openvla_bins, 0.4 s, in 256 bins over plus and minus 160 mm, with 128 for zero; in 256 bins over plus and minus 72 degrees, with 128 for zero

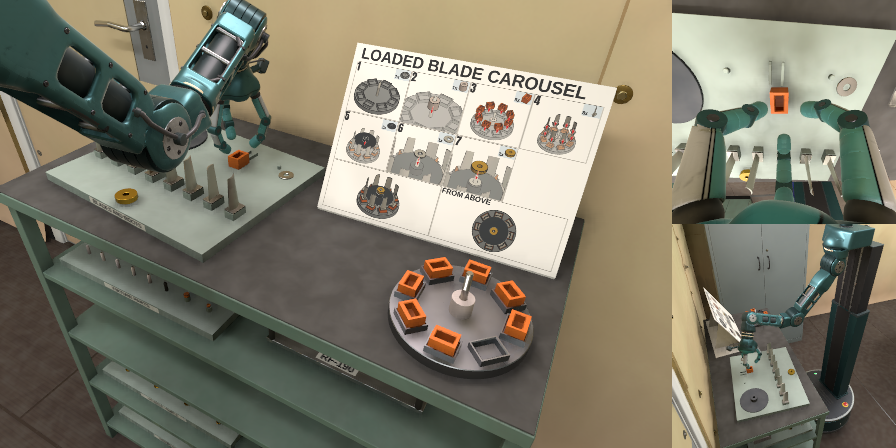R -191 -163 953, -4 81 59, 50 53 -68, 46, tips 0 -31 152, 27 16 152, -27 16 153. Base. Camera 523, 4 -80 -59

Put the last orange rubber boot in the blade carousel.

126 127 131 128 128 128 79 128 128 128 128 128 128 128 128 128 128 128 128
